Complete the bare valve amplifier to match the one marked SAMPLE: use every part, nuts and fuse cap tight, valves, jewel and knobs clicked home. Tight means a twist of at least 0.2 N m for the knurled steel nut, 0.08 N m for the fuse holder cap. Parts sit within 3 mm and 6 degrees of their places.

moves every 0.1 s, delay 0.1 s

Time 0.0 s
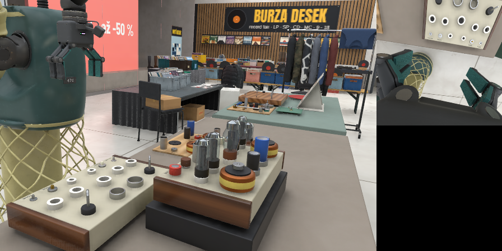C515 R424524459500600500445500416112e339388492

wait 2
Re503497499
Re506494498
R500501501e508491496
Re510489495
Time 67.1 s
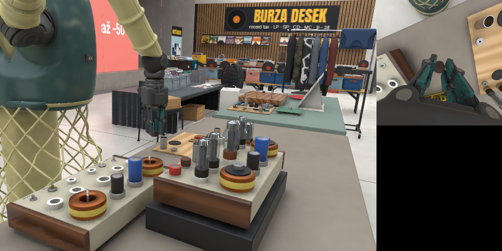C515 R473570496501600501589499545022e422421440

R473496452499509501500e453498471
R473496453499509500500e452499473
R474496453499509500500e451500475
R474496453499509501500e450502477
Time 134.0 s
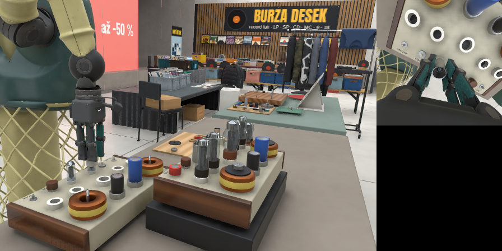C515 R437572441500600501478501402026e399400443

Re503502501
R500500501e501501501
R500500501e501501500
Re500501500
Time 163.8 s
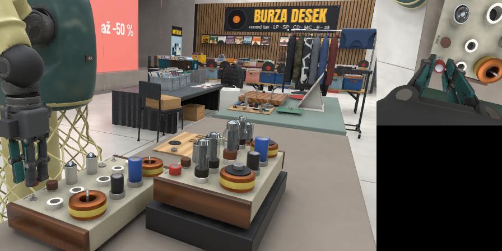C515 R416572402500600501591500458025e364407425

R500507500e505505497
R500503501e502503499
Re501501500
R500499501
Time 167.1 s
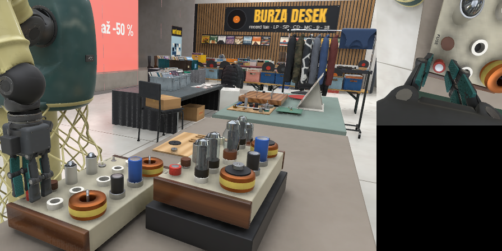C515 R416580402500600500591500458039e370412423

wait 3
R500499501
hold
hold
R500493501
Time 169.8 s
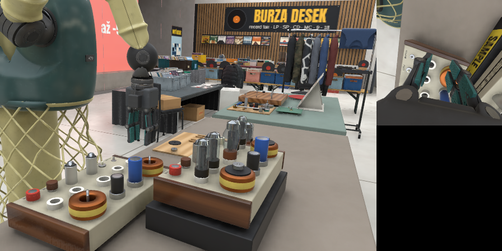C515 R470566464499600500592500461043e420398461

R536505542
R535504543
R535504543500499500496
R535505543
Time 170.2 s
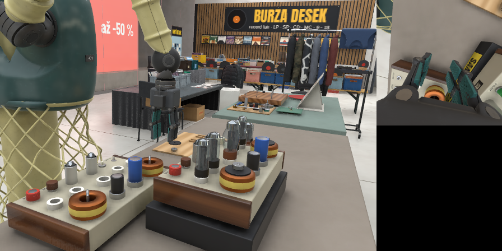C515 R486568481499600500593500462046e434401473

R536505543
R536504542
R535504542501499499500
R535504542
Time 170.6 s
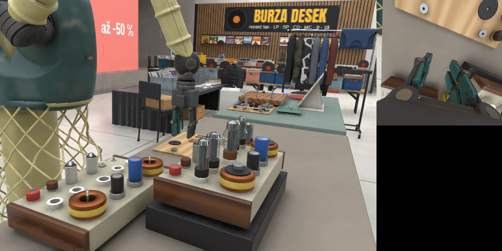C515 R502571499499600500593501463042e445406485

R535505542
R534505541500499499500
R535506542
R535505541
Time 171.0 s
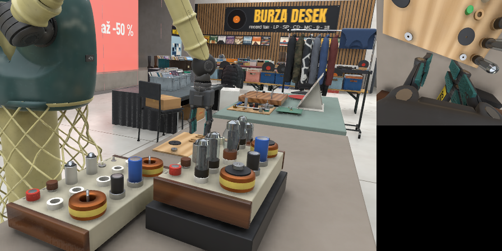C515 R517573517500600500593500464042e455413496

R535505540500499500500
R534505541
R534505541
R533505541500499499500
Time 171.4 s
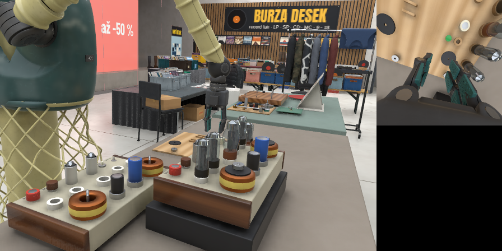C515 R533575534499600500594501465042e463421507

R531507538
R526512532
R521516525
R516518518
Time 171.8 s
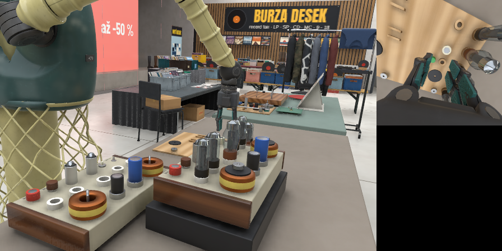C515 R546579549499600499594501466042e470432518

R510518512501499499500
R505514506
R503510503
R501506501
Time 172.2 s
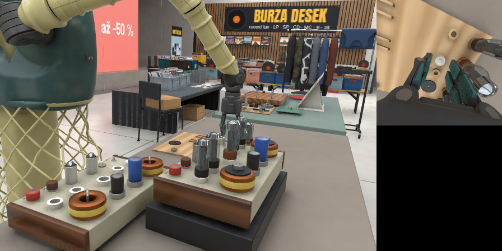C515 R550586554500600500594500467042e474440522

hold
hold
R499499500
hold
hold
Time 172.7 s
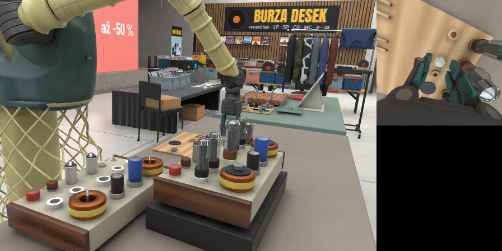C515 R550587554500600500594500467042e474441522

R500505500500500500497
R501509500500500500506
R501513500
R500514500
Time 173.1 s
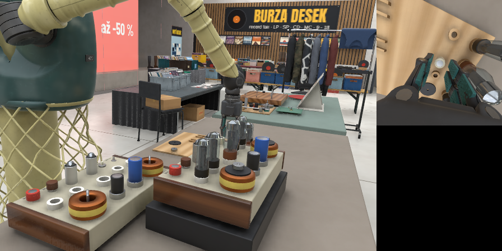C515 R550589554500600500594500467038e475443522

R499513500
R500510499
R500507500
R500505500
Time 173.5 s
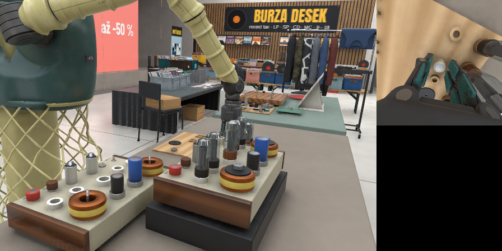C515 R550594554500600500594500467038e476447523

hold
hold
R500499500500500500462
hold
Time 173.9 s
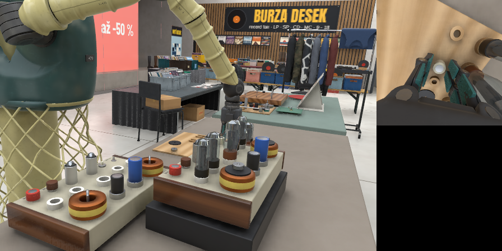C515 R550596554500600500594500467038e476448523

hold
hold
hold
hold
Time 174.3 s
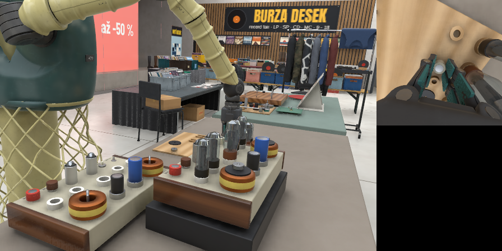C515 R550596554500600500594500467025e476448523

R499494501
R499487500
R497479498
R494475495
R487471488
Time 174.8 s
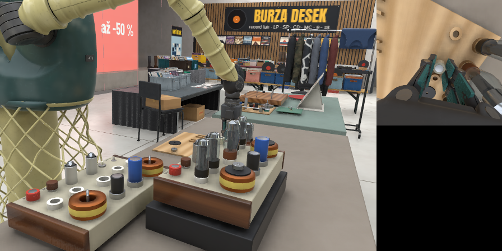C515 R550591554500600500594500467025e475444522

R478471481e485466482
R469477473e483466478
R463485468500501501500e483469477
R461490464e483472476
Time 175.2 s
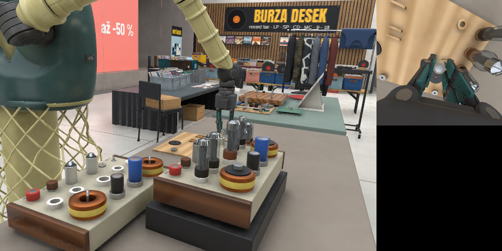C515 R541579546501600500594499467025e469430516

R461493463e483475476
R461494464e483478477
R460493463e482478478
R460493464e481478479
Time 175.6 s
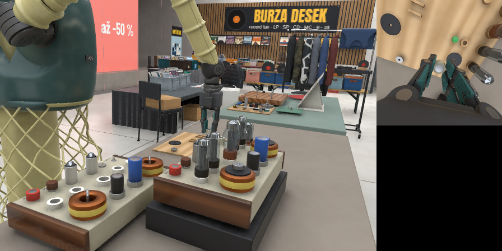C515 R524576531501600500594500466025e461418507

R460494464e481480479
R459494463e481481478
R459494464e480482479
R459494464e480483480
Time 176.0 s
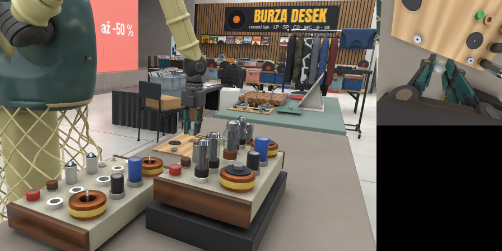C515 R506573516500600501594500466025e452409497

R461493465e479484480
R461493465499501501500e479485480
R461494464
R461494464
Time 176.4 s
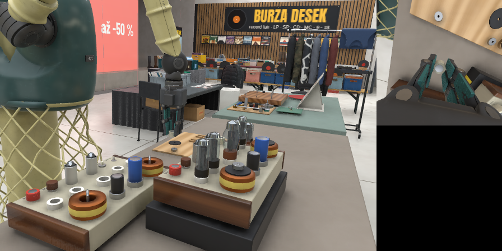C515 R488570501500600500594500465025e443402488

R461494464
R461493464
R462493466
R462494467
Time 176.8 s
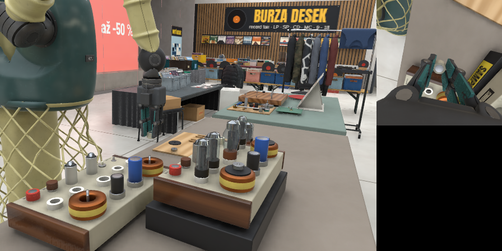C515 R471568485500600500594500465025e432396479

R465496469500501500500
R469500472
R473504476
R478510481
